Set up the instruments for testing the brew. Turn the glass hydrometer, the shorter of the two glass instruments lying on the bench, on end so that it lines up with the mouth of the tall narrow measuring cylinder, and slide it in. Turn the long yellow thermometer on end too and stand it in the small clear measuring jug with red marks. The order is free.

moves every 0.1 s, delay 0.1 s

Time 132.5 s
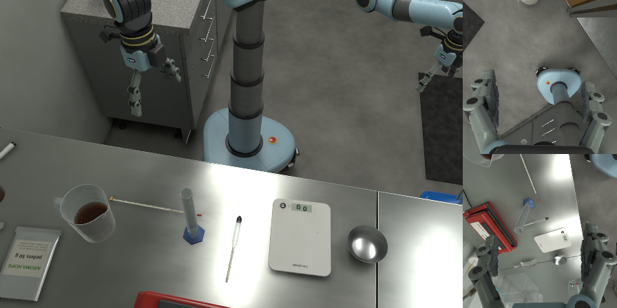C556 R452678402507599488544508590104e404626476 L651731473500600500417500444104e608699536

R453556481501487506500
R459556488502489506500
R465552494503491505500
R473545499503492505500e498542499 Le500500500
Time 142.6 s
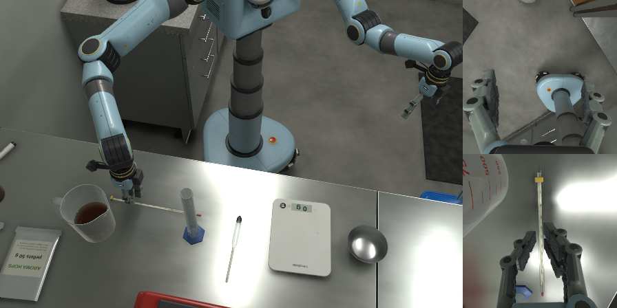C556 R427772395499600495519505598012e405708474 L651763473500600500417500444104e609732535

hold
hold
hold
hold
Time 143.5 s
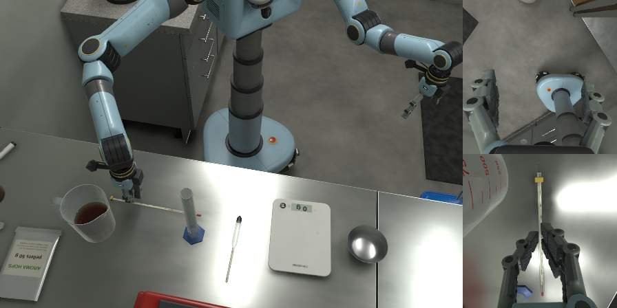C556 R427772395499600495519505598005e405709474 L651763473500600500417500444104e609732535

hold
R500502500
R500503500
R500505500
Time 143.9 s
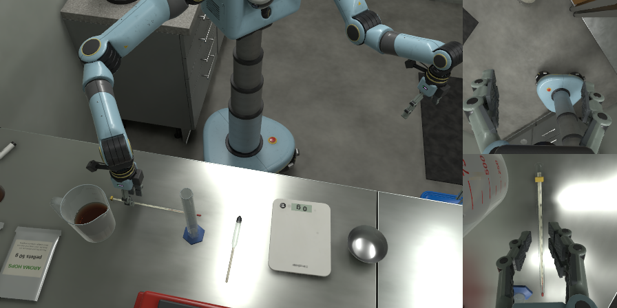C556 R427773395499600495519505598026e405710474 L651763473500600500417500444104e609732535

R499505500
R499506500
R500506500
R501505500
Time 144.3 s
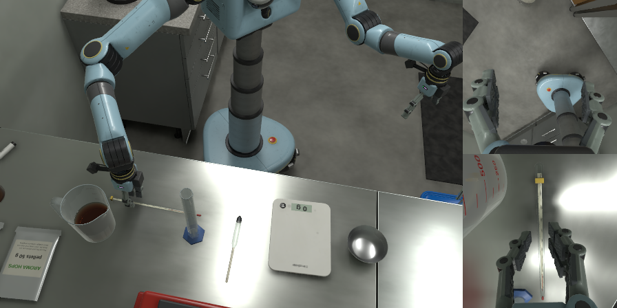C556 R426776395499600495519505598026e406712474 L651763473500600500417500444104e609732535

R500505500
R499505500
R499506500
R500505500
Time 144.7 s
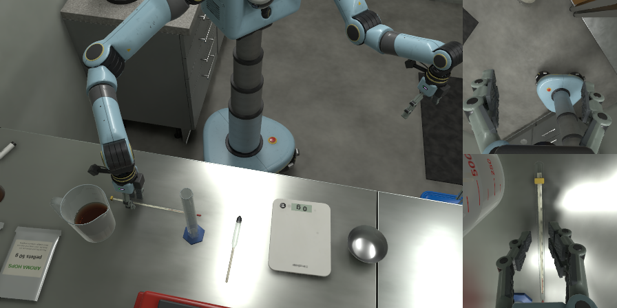C556 R426778395499600495519505598026e407714474 L651763473500600500417500444104e609732535

R500504500
R499502500
R499501500
R500501500
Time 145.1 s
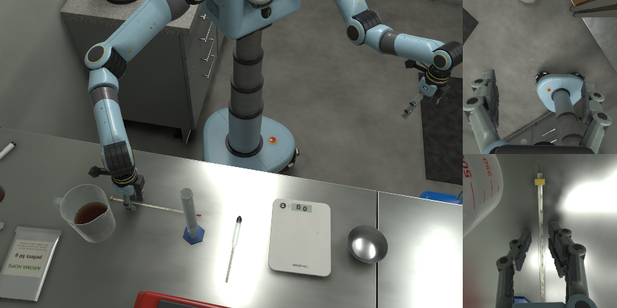C556 R426779395499600495519505598026e407715475 L651763473500600500417500444104e609732535

hold
hold
hold
R500499501500500500474
hold
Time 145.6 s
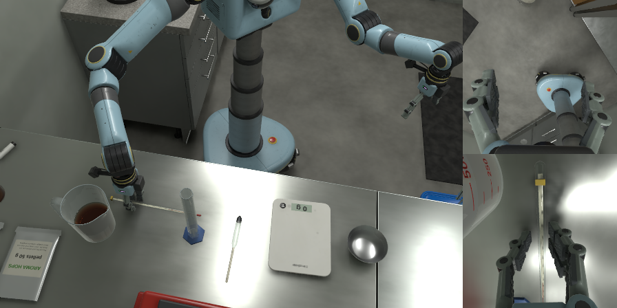C556 R426780395499600495519505598023e408715475 L651763473500600500417500444104e609732535

hold
hold
R500500500
hold
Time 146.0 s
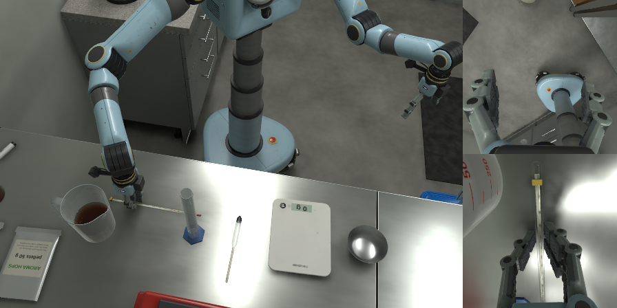C556 R426780395499600495519505598011e408715475 L651763473500600500417500444104e609732535

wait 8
R500498501
R500495501
R500492501
R500490501
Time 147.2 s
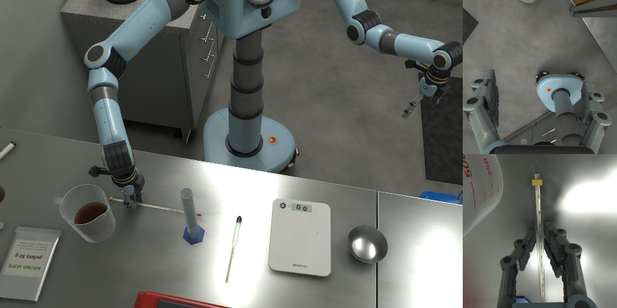C556 R426778395499600495519505598011e407714475 L651763473500600500417500444104e609732535

R500489501
R500490501
R499491500
R500493500
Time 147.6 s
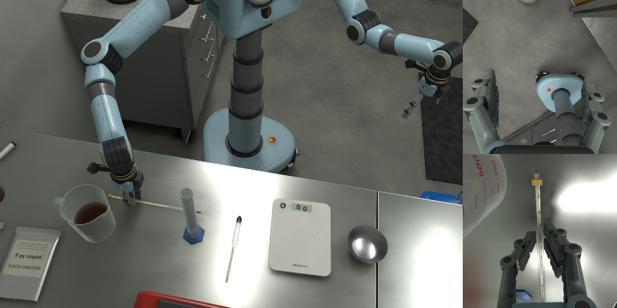C556 R426774395499600495519505598011e405711474 L651763473500600500417500444104e609732535

hold
hold
hold
R500495501
R500489501
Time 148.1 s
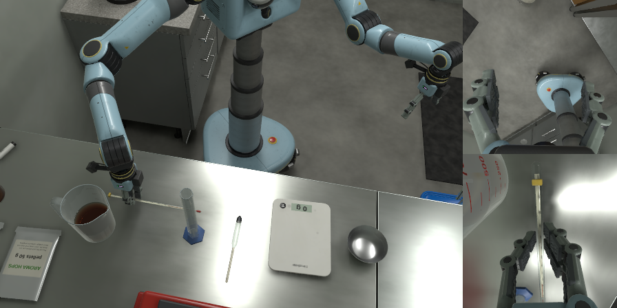C556 R426773395499600495519505598011e405709474 L651763473500600500417500444104e609732535

R499482500
R499478501
R500472502501497501500
R502467503501494503500
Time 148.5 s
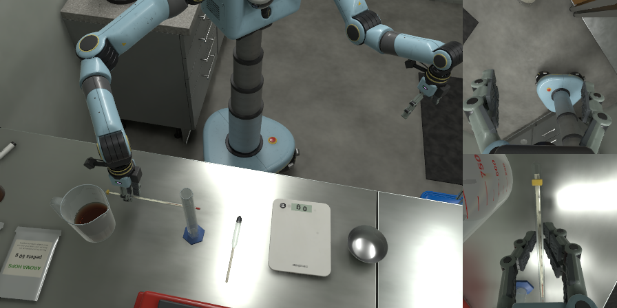C556 R426766395498600495518505598011e403701474 L651763473500600500417500444104e609732535

R503466505502491505500
R503468507503489507500
R502471507503487508500
R502472506503487508500
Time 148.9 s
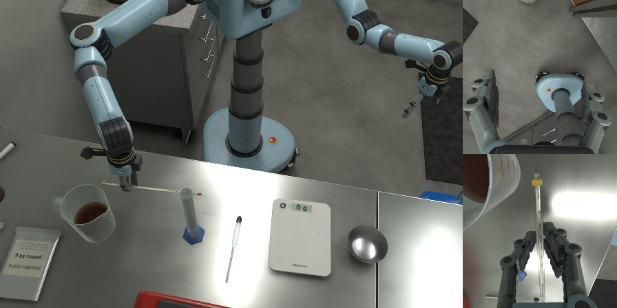C556 R427753397491600497505503600011e403696472 L651763473500600500417500444104e609732535

R501472504503488510500
R499472502501489511500
R495475498499491512500
R491477495496492512500
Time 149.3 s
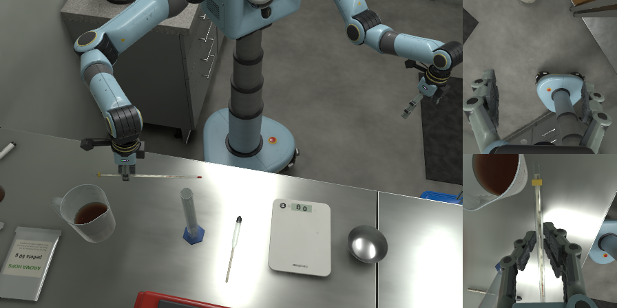C556 R427741398478597497488501599011e406701470 L651763473500600500417500444104e609732535

R489480491494493512500
R488481488492493512500
R488483487491493511500
R488482488491493511500
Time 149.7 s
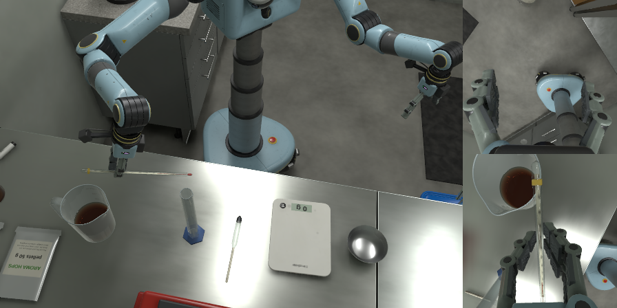C556 R422733393461591483476508597011e406700470 L651763473500600500417500444104e609732535

R488481489491494512500
R489479488492494512500
R491477489492495512500
R493475490493495513500
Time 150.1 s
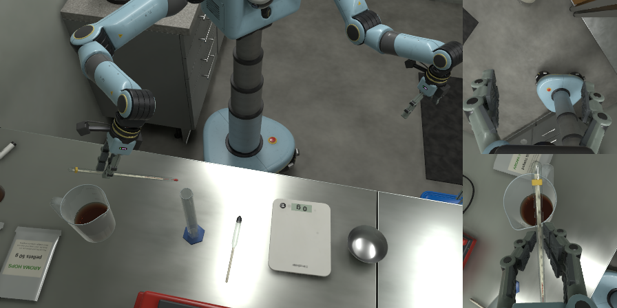C556 R418726389450582471467513593011e404695471 L651763473500600500417500444104e609732535

R493471492493496514500
R494469492494496514500
R494468492494496514500
R495469492494496514500
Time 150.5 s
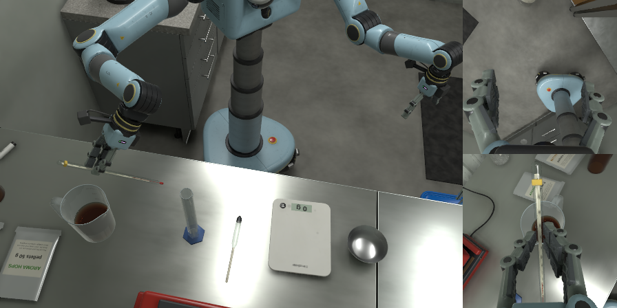C556 R415714385439568461459514590011e407700469 L651763473500600500417500444104e609732535

R495469493494497515500
R495469494495498515500
R495472495495499516500
R496475496495499516500
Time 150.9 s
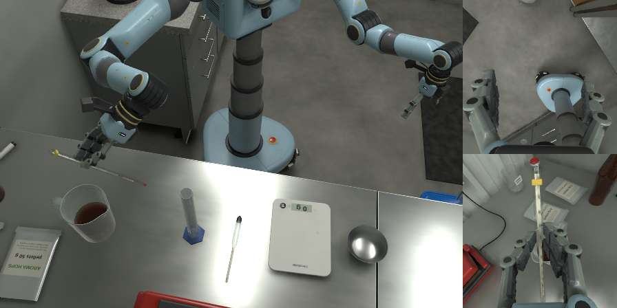C556 R413701382428552454452512587011e411706466 L651763473500600500417500444104e609732535

R496478497495500516500
R495479498496501515500
R495481498496502515500
R496483498496502516500
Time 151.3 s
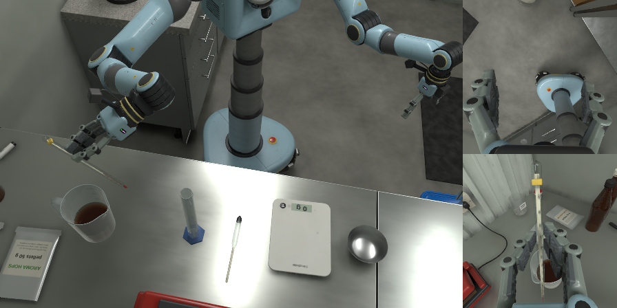C556 R411691381418530451451506587011e415710465 L651763473500600500417500444104e609732535

R496484498495502516500
R497486498495502515500
R497488499496502513500
R497491500497502511500
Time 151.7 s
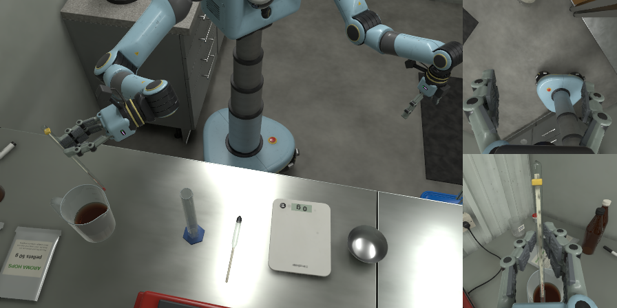C556 R410686380413512452452502588011e417715465 L651763473500600500417500444104e609732535

R498494501498502508500
R499496501498502506500
hold
hold
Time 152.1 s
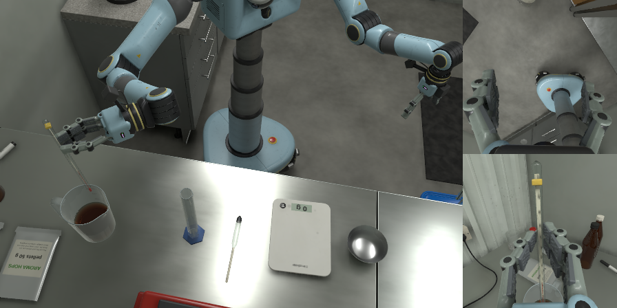C556 R409683380411501454454500589011e418717465 L651763473500600500417500444104e609732535

hold
R499503501
R499507500
R500512500
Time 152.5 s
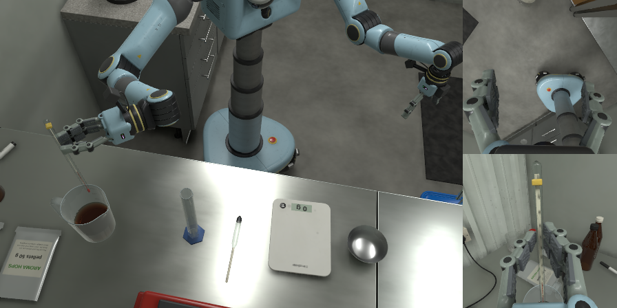C556 R409685380411500454454500589011e418717465 L651763473500600500417500444104e609732535

R500516500
R499521501
R499524500501500499500
R498526500501500498500
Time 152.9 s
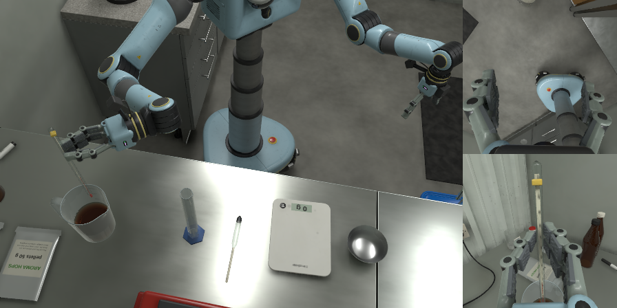C556 R409694380411501454454499589011e417719468 L651763473500600500417500444104e609732535

R498526499501500498500
R497526499501500498500
R496525499501500497500
R494525498502500495500
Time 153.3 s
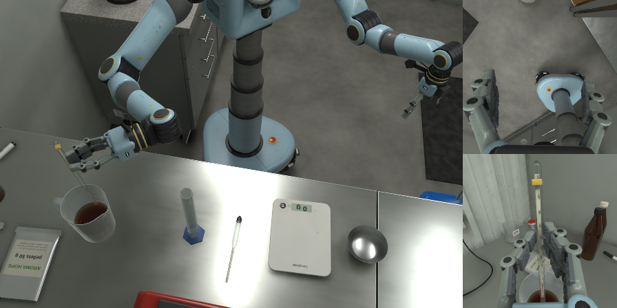C556 R408704379411504454454500589011e416722470 L651763473500600500417500444104e609732535

R491525496503500494500
R488523494504500492500
R486522493505500491500
R485521494505500490500
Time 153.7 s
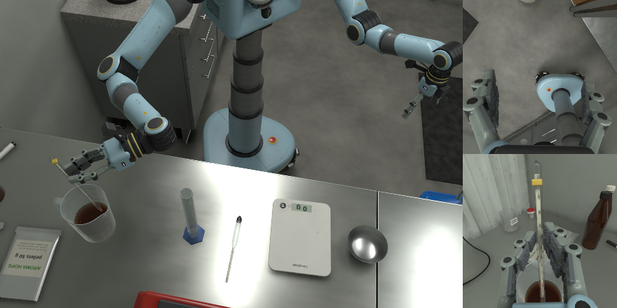C556 R403714377412515455455500589011e415721470 L651763473500600500417500444104e609732535

R486521494505500490500
R486520493505499490500
R485519493505499490500
R485518493505500490500
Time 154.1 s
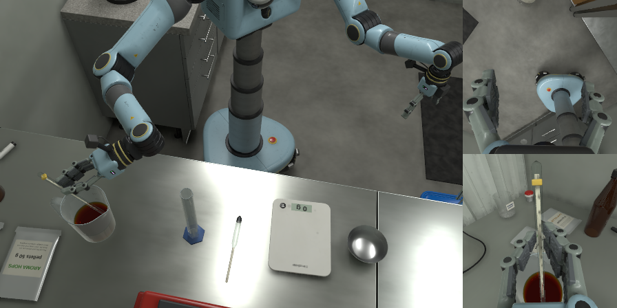C556 R397722374415530456454500589011e412717470 L651763473500600500417500444104e609732535

R486517493505500490500
R486517493505500490500
R486516493505499491500
R487514494504500491500
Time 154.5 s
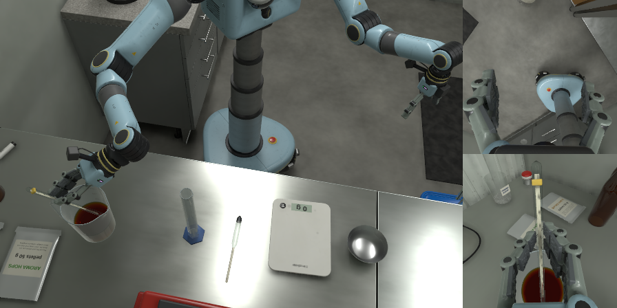C556 R391730371420545459454499589011e412715469 L651763473500600500417500444104e609732535

R489510495503500493500
R493507497502500495500
R495505498502499496500
hold
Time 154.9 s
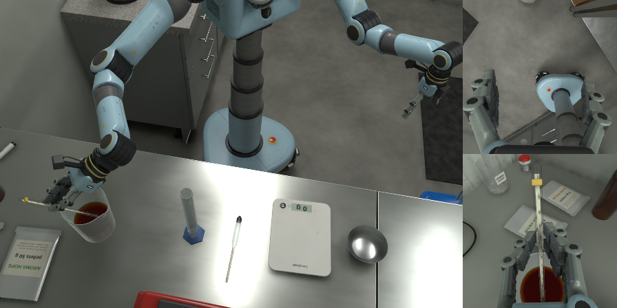C556 R388733369424553461454500589011e413714468 L651763473500600500417500444104e609732535

R499500500
hold
hold
hold
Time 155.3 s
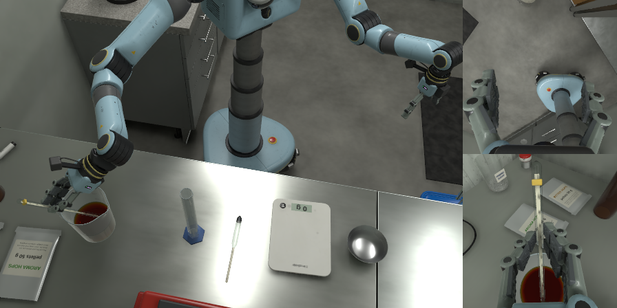C556 R388734369425553461454500589011e413714468 L651763473500600500417500444104e609732535

hold
R499499501
hold
R500499501
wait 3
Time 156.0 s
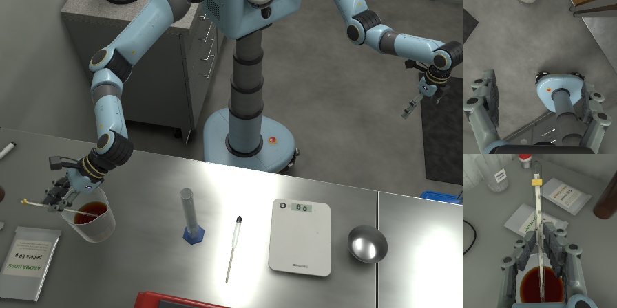C556 R388733369425553461454500589011e412713468 L651763473500600500417500444104e609732535

R500500501
R500501501
R500502500
R500503500
R500503500
R500503501
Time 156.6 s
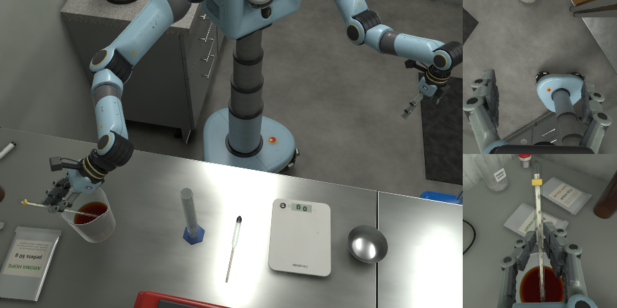C556 R388735369425553461454500589011e413714468 L651763473500600500417500444104e609732535

R500503501
R500503501
R500502500
R500502500
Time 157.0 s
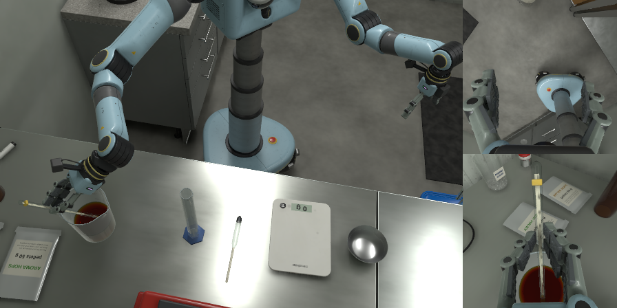C556 R387736369425553461454500589011e413715469 L651763473500600500417500444104e609732535

hold
R500501501
R500501501
R500499500
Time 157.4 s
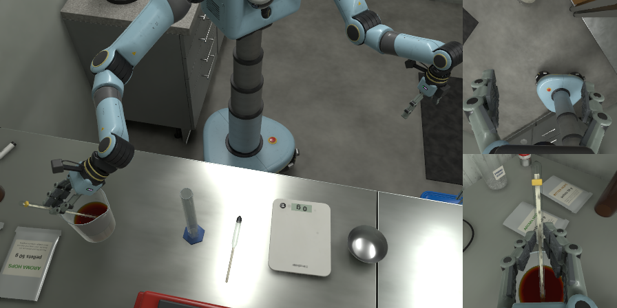C556 R387737369425553461454500589011e413715469 L651763473500600500417500444104e609732535

R500499500
hold
hold
hold
hold
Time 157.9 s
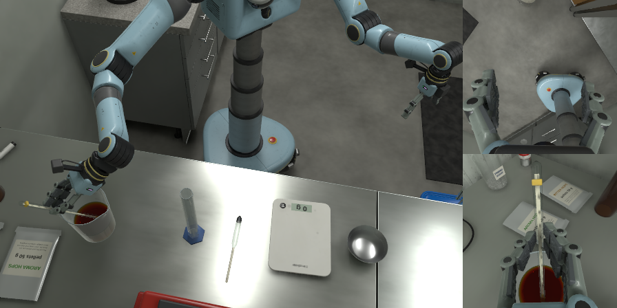C556 R387737369425553461454500589011e413715469 L651763473500600500417500444104e609732535

R500500501500500500525
hold
hold
R500499500
